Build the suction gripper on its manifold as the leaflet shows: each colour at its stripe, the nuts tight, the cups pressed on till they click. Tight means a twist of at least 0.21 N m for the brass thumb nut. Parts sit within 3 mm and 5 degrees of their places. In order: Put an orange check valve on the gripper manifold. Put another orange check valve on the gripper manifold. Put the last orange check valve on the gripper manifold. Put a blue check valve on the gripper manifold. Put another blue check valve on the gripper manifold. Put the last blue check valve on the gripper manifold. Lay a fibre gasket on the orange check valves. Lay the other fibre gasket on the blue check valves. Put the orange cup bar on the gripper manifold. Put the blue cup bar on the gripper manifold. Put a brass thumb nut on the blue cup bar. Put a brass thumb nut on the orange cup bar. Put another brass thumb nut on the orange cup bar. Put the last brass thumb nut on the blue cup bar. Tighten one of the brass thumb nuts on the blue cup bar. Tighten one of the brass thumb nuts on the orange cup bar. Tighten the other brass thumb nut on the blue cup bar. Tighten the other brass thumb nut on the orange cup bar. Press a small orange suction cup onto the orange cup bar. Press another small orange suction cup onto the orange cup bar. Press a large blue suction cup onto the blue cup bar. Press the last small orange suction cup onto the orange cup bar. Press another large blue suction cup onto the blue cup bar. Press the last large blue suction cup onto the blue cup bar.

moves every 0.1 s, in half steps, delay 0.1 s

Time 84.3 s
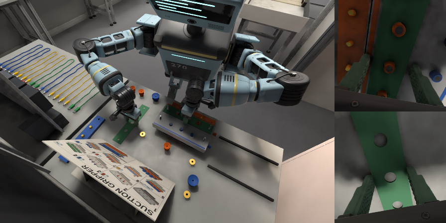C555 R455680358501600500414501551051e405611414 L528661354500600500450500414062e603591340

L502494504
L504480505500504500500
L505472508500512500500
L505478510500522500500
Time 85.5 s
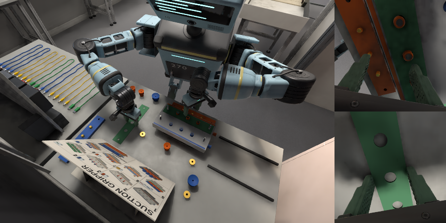C555 R455680358500600500414500551051e405611414 L532655361500600499412499453062e606589341

L509502515501538498500
L509504515500538500500
L509504515500536500468
L509504515500536500500e504500501
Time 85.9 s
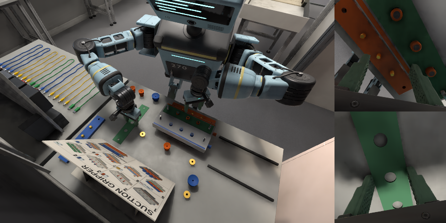C555 R455680358500600500414501551051e405611414 L534656364500600499402500481062e607591341

L509506515500538500500
L508506513500538500500
L508508513500536500500
L507510514501536498500
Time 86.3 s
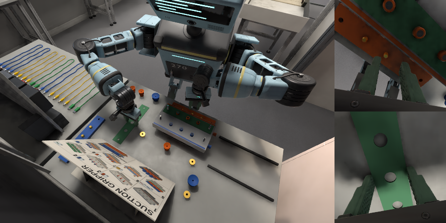C555 R455680358500600500414501551051e405611414 L536657367500600499400500509030e608592341

L507512514501538498500
L505514510502538501500
L506514506502534501500e503508499
L502512504500526500500
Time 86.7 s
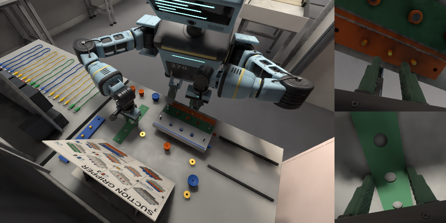C555 R455680358500600500414500551051e405611414 L538660370500600500408500540030e609595340

L501508503500520500500
L500506500500512500500
L501504498500506500500
hold
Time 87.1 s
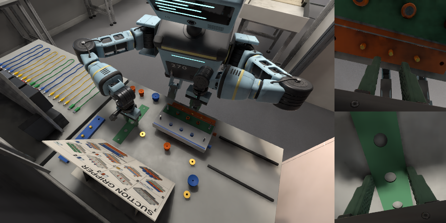C555 R455680358500600500414501551051e405611414 L538662370500600500413500549030e609596340

hold
hold
L499510502
L497522501500502500500
L497538501
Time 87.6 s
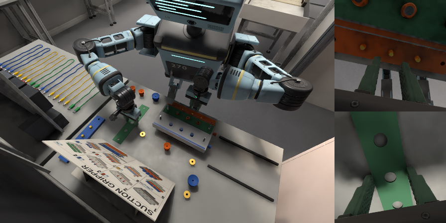C555 R455680358500600500414501551051e405611414 L538663371500600500413500549030e609597339

L499546502
L499546502
L500542500e496518495
Re501498498 L500532500
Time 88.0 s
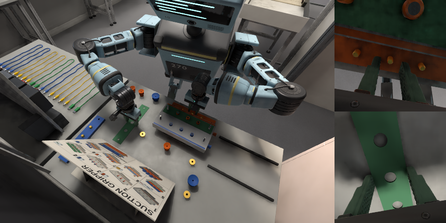C555 R455680358500600500414501551051e404611414 L538673371500600500414500550030e606603338

L502520501
L506512509
L511508519
L516508527
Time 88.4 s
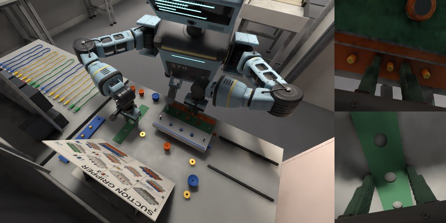C555 R455680357500600500414501551051e405611414 L538676371500600500413500550030e606604338

L516506527
L514504519
L506498506
L500484500
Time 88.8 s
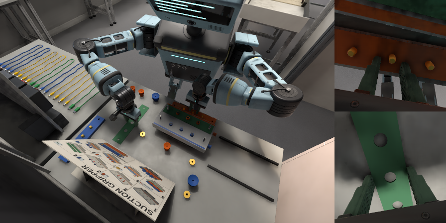C555 R455680357500600500414501551051e405611414 L541676376500600500413500550030e606604338

L498470499
L500476500
hold
hold
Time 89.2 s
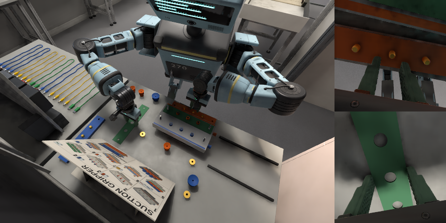C555 R455680357500600500414501551051e405611414 L541672376500600500413500550030e607602338

hold
R502480501 L510488492
R503456499 L524474485
R510428495 L544466474
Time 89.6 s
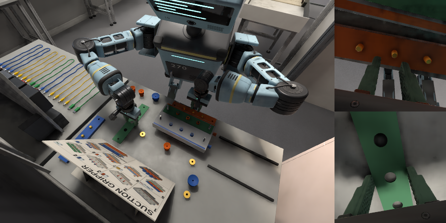C555 R455677358500600500414501551051e405610414 L542670375500600500413500550030e609601339

R519414496502496501500e511456490 L558462466
R526424493501484503500 L567460460
R529444493502470501500 L572460456
R532458492500464500500 L573462454
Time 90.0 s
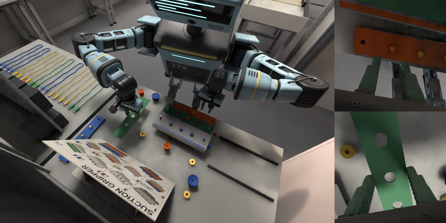C555 R461660356500600500408500540051e408601412 L557660366499600500414499550030e633599347

R537462491500462500500 L573460454
R544470491502462501500 L572460456e575502556
R545476489500462500500e530484469 L573462454e570504558
R548480488500462500500e530484469 L573464454e561508557
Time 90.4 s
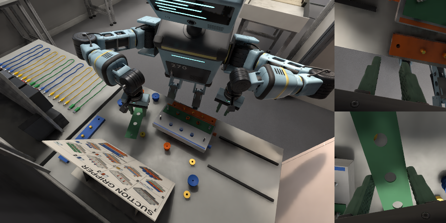C555 R470653354500600500401500511051e413598406 L573652356499600500414499550030e651600360

R551484488500464500500e534490467 L572464456
R551490488500464500500e534496467 L562470464
R551494488500462500500e535494468 L547476471
R554496487500462500500 L530484479
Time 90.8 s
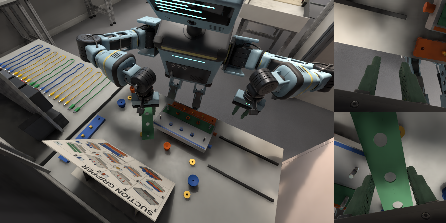C555 R481650351500600500402500483051e420596399 L587645347499600500414499550030e660602369

R554500487500462500500 L518490488
R554500487500462500500 L509496494
R553500489500462500500
R553500489500464500500 L500500500
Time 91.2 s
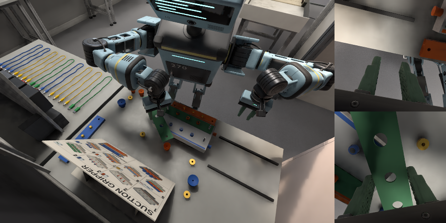C555 R491650349500600500409500458051e427596393 L589643346499600500414499550030e661603370

R552502486500464500500
R552502486500462500500
R554502487500462500500e547498476
R554500487500462500500
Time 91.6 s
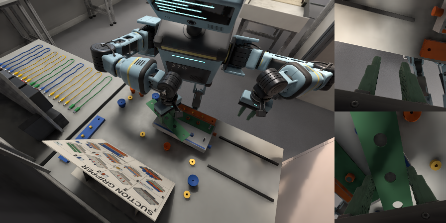C555 R503650346500600500425500434051e436598387 L589643346500600500413500550030e661603370

R553500489500464500500
R544500491500470500500
R534500491500476500500
R522500495500484500500
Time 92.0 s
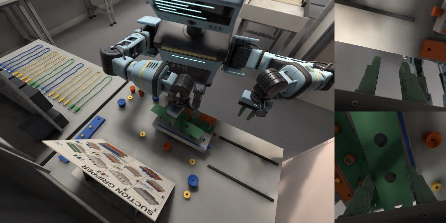C555 R514650344500600500444500417051e446598382 L589643346500600500413500550030e661603370

R514500497500490500500
hold
hold
hold
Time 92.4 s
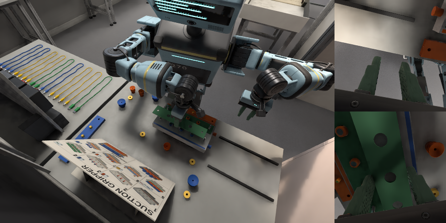C555 R516650343500600500449500414051e450598381 L589643346500600500413500550030e661603370

hold
R507500490498500499500
R513502480499500497500
R515504477 L500500500
R513506477498500499500
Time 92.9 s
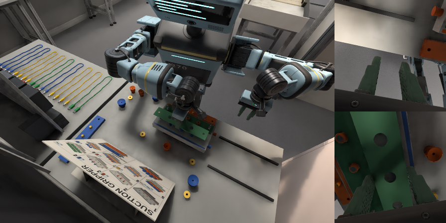C555 R518651340501600500449501414051e451599380 L589643346500600500413500550030e661603370

R508506484498500499500
R504508493
R502510497
R501512498
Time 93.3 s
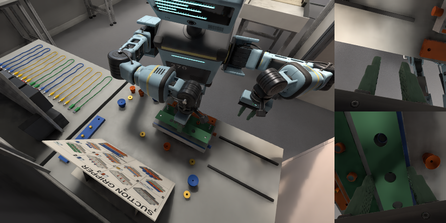C555 R520653337502600500449500414051e454601379 L589643346500600500413500550030e661603370

R500518500
R500528500e498508499
R500530500
R500526500
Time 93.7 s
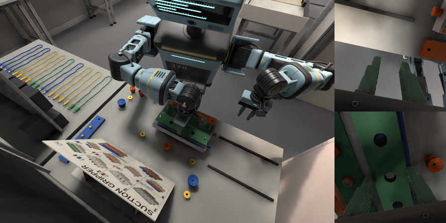C555 R520658337501600500449500414051e454602379 L589643346500600500413500550030e661603370

R500524500
R500516500
R500508500
hold
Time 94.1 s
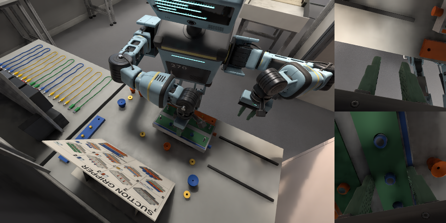C555 R520661337502600500449501414051e454605379 L589643346500600500413500550030e661603370

hold
R500504500500500500514
R500504500500500500511
hold
hold
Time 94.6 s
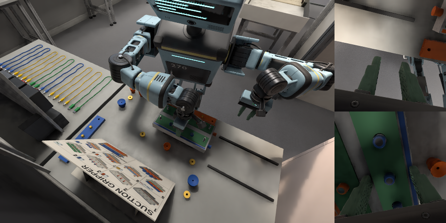C555 R519661337502600500449501414062e454605379 L589643346500600500413500550030e661603370

R502494504
R505476508
R512460522
R524456544
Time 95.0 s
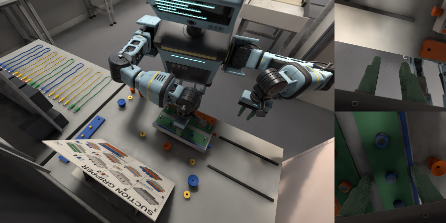C555 R520659338502600500449501414062e454604379 L589643346500600500413500550030e661603370

R535466563500500500506e507470504
R542480578e511476502
R545496584e514484500
R546506587502500501500
